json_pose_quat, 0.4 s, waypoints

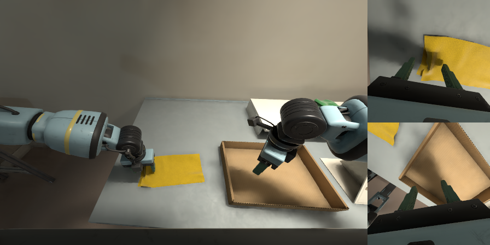R 372 -259 163, 0 0 -100, 76 -64 0, 60. L 410 169 35, 1 0 -100, 8 -100 0, 68. Base. Head 0 46. Camera 165 0 572, 70 0 -72, 0 -100 0
{"right": {"position": [0.372, -0.259, 0.163], "rotation": [0.001, -0.907, -0.421, 0.001], "gripper": 0.060}, "left": {"position": [0.410, 0.169, 0.035], "rotation": [0.002, -0.999, -0.039, -0.003], "gripper": 0.068}, "base": [0.000, 0.000, 0.000], "head": [-0.001, 0.798]}

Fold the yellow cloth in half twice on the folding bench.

{"left": {"position": [0.412, 0.165, 0.026]}}
